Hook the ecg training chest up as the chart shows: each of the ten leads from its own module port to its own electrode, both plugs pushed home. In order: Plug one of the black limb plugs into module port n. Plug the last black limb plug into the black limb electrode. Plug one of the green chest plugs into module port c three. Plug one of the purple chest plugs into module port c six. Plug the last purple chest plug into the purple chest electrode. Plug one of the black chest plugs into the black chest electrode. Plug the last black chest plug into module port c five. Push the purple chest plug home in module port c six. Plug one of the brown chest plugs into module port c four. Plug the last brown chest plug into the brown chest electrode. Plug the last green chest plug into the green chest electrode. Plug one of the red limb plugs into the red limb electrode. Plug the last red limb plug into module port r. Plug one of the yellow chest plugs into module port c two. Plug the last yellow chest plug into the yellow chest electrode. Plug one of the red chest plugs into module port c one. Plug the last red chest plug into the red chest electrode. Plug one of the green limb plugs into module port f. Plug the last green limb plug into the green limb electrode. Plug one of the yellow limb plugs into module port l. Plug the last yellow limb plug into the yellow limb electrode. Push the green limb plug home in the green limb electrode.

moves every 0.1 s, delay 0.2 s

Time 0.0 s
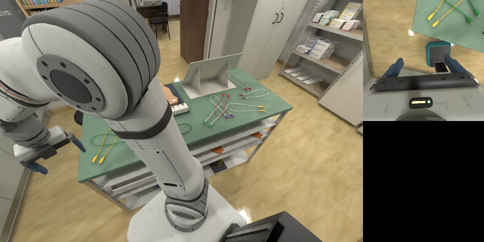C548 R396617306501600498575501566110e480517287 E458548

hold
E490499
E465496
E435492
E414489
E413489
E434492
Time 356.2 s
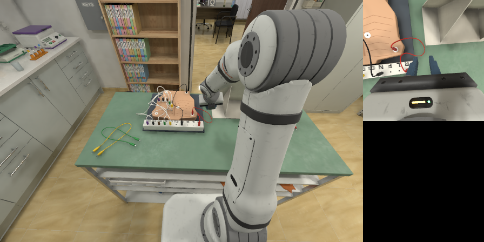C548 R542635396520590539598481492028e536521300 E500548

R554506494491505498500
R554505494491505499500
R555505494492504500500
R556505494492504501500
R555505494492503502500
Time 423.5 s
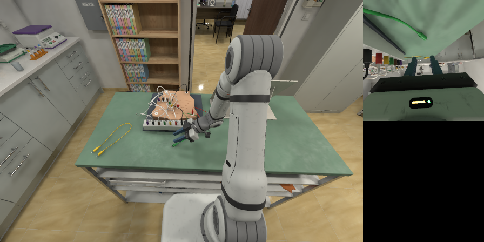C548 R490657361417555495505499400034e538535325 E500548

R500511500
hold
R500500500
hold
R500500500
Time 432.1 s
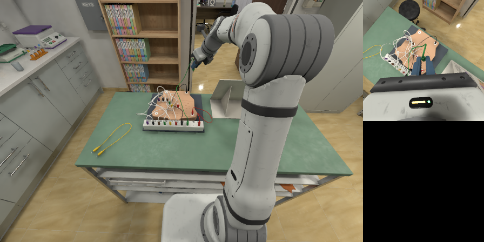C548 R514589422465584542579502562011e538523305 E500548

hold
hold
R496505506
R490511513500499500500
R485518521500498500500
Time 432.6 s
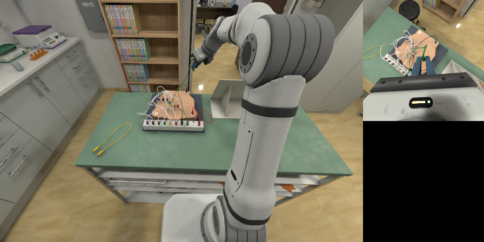C548 R514589422465584542579502562011e538523306 E500548

R483523527500498500500
R481524530500498500500
R479524531501498500500
R479524529501497500500
R479523526
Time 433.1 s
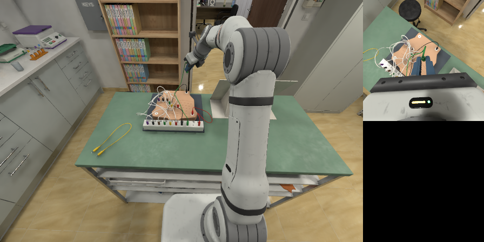C548 R505600435464584540576502564011e535530319 E500548

R479524525500498500500
R478525523500498500500
R478527522
R479528520
R479529518
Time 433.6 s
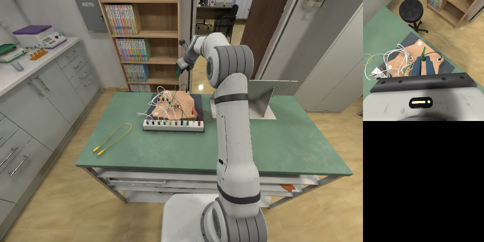C548 R495612447463584539574502568011e530543334 E500548

R478530517501499500500
R479532517
R480533516
R481534514
R480534513
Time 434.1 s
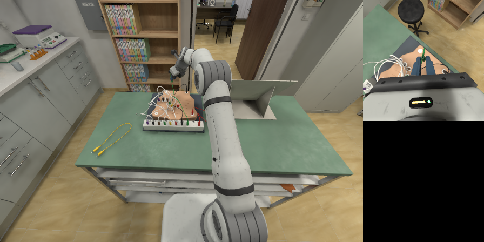C548 R482631459462584539573501568011e524558346 E500548

R481532510
R483528508
R488519504
R492512502
R496505501
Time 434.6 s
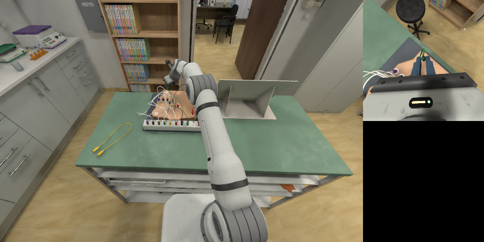C548 R473646464462584539573501568011e518574353 E500548

R499502501
hold
hold
R500499500
hold
R500500500
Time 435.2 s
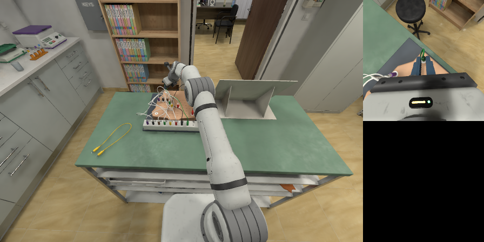C548 R471650465462584539573501568011e517577355 E500548

R499502500
R498504499
R498505499
R499505499
R500505500
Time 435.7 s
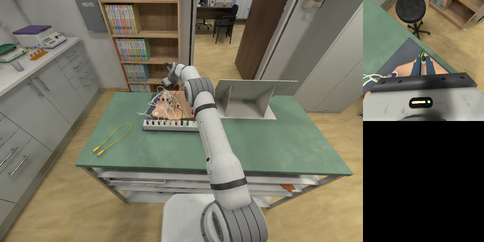C548 R470651465462584539573501568011e516577355 E500548

R500504500
R500503500
R500502499
R500502499
R500503500
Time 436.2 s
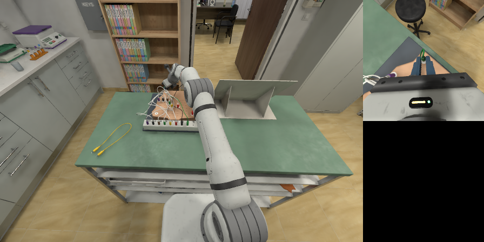C548 R470653465462584539573501568011e516578355 E500548

hold
hold
hold
R500503500
R500506500
R500507500
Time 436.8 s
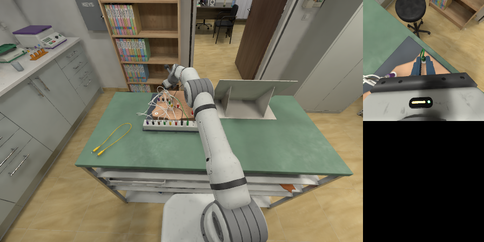C548 R470654465462584539573501568011e516579355 E500548

R500508500
R500509500
R500510500
R500512500
R500513500
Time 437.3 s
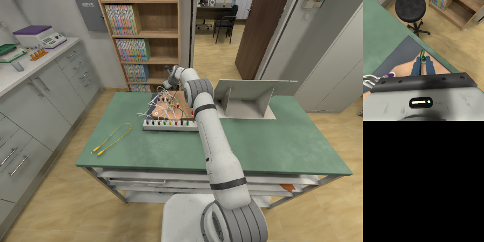C548 R470656465462584540573501568011e516579356 E500548

R500513500
R500515500
R500517500
R500519500
hold
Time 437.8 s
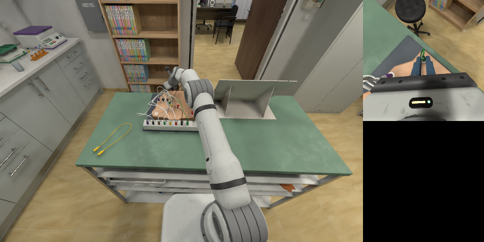C548 R470657466461583541573501568011e516580357 E500548

hold
hold
R500512500
R500505500
R500500500
R501495500
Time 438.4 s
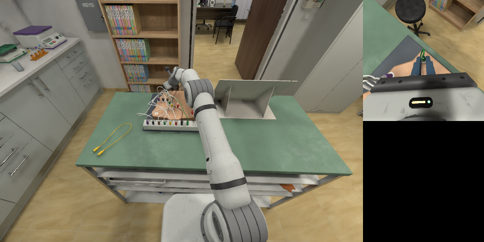C548 R470657465461583540573501568011e516579356 E500548

R501494500
hold
hold
R501495500501501500514
R501495500501501500513
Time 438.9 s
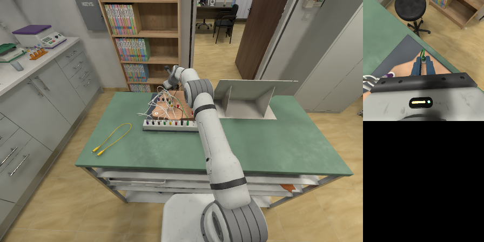C548 R471656464462584538573502568011e516580355 E500548

R501497499500500500500
R500502499
R501500498
R502493496
R504487495
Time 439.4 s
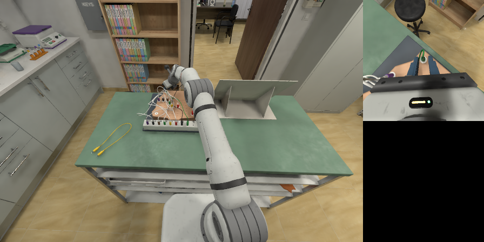C548 R471655465463584539573501568024e516579355 E500548

R506483493
R507484493
R505487494
R503493496
hold
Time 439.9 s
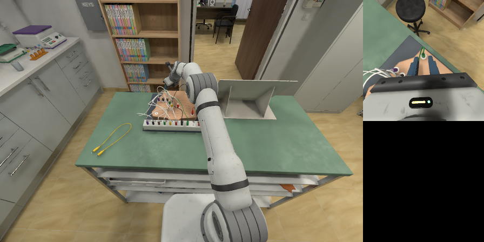C548 R473648462463584539573501568024e518572353 E500548

R500500499
hold
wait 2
R501489499500500500504
R502476498
R505461495
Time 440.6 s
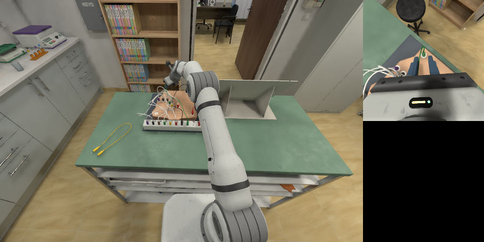C548 R474647461463584539573501568024e518570352 E500548

R508453491
R509451488
R509454485
R506456481498501501500
R502459477496502503500
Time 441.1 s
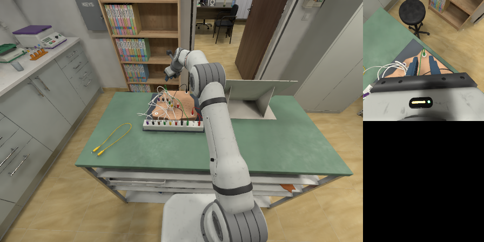C548 R477627458463584539573501568028e520559346 E500548

R491474470492504505500
R480491466487506507500
R473503466485507508500
R472508468485507508500
R473508467484507508500
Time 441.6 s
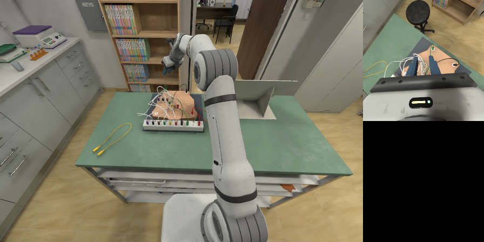C548 R474610444459585532577514562028e521546336 E500548

R472508465484507507500
R472507465484507506500
R471506466484506505500
R472507467483506505500
R472509467483507504500
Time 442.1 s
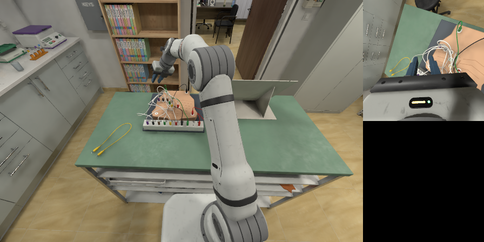C548 R459614426450586513581540543028e517542331 E500548

R473509466483507503500
R472508465483507502500
R472509467483507502500
R472509467483506501500
R473510468483506500500
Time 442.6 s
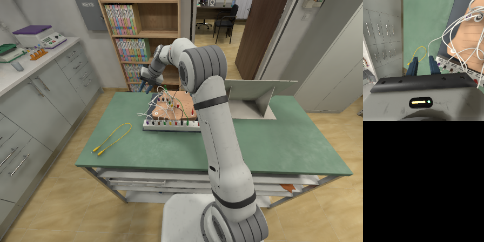C548 R444618409445583494582555517028e512542329 E500548

R473510468483506500500
R472509467483507499500
R472507467483506498500
R471506467483506498500
R471506467483506497500
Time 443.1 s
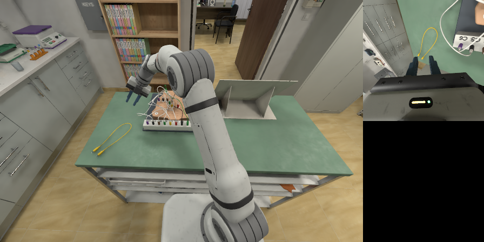C548 R428623392443578475582556489028e505544327 E500548

R471506468483505497500
R471507468483505496500
R472509469483505495500
R473509469483505495500
R472508468483505494500
